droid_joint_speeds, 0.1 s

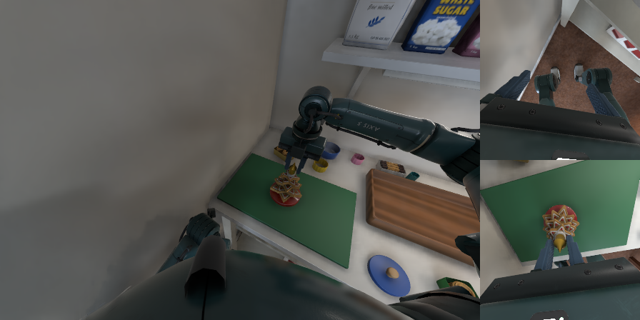R joints 75 52 -74 110 -98 96 -86, 436 -226 935, 1 1 -100, -62 -79 -1, 26. L joints 2 8 -43 111 8 -107 26, 284 48 714, 0 -1 -100, -34 -94 1, 110. Torso joints 383. Base. Camera 110 -12 1314, 70 -10 -70, -14 -99 0

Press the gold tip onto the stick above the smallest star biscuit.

[0.00, 0.00, 0.00, 0.00, 0.00, 0.00, 0.00, 0.60, 0.00, 0.00, 0.00, 0.00, 0.00, 0.00, 0.00, 0.00, 0.000, 0.000, 0.000, 0.00]
